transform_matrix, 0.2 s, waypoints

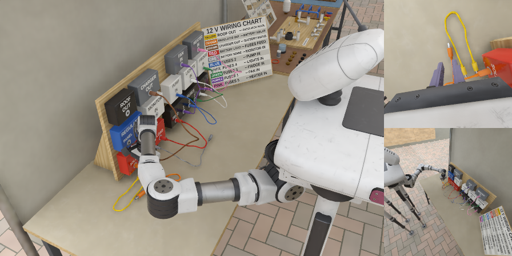R 758 17 96, 4 24 -97, 98 -20 0, 21. Base. Camera 116 751 1051, 39 -69 -61, -88 -46 -4
matrix: 0.194 0.980 0.044 0.758 0.950 -0.199 0.240 0.017 0.244 -0.005 -0.970 0.096; gripper: 0.021
base: 0.000 0.000 0.000

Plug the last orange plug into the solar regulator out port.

matrix: 0.196 0.980 0.045 0.760 0.950 -0.201 0.240 0.013 0.244 -0.004 -0.970 0.084; gripper: 0.013
